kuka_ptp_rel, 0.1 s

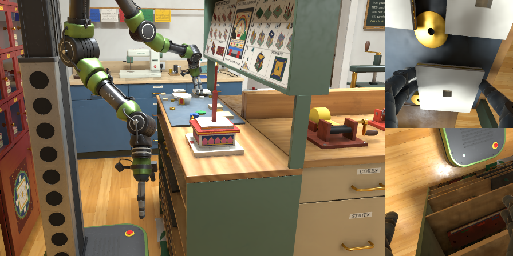R joints 45 -17 75 -32 -45 -103, 229 -387 745, 8 20 -98, 19 96 21, 126, tips 0 -88 137, 12 87 138, -12 87 138. L joints 30 27 49 -38 -52 -99, 577 559 902, 17 0 -98, 0 100 0, 93, tips 0 55 146, 12 -55 147, -12 -55 147. Torso joints 816. Base. Camera 202 -1360 1277, 17 94 -30, 98 -18 1

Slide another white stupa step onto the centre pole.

L: GRIP(76.6)
L: SET_thumb({thumb_x 0.0, thumb_y -3.0, thumb_z -1.0})
L: SET_index({index_x 0.0, index_y 4.0, index_z -0.5})
L: SET_middle({middle_x 0.0, middle_y 4.3, middle_z -1.0})
